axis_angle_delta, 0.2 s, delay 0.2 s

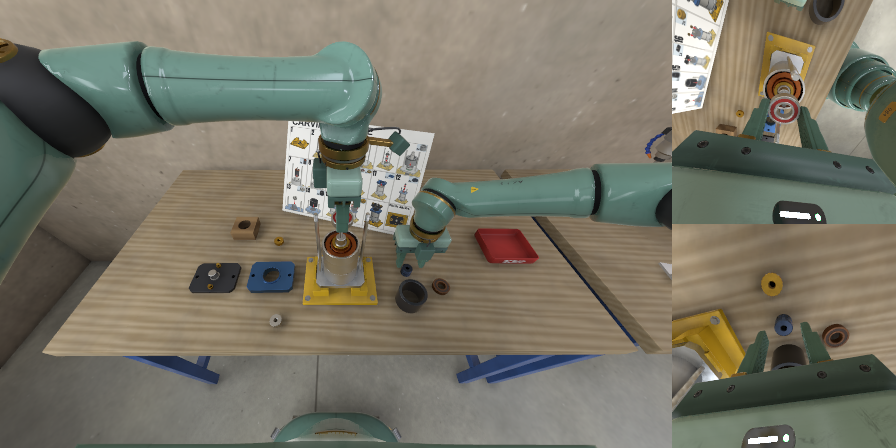R 476 -191 51, -1 0 -100, 0 -100 0, 46. L 452 -10 247, -1 0 -100, -100 -2 1, 40. Base. Head 0 48. Camera 163 0 546, 67 0 -74, 0 -100 0

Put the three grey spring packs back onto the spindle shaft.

right position: 0.0 0.0 0.0; rotation: 0.00 -0.21 -0.98 0.2
left position: 0.0 0.2 -3.7; rotation: -0.71 -0.70 -0.06 0.3; gripper: 3.0
base: 0.0 0.0 0.0
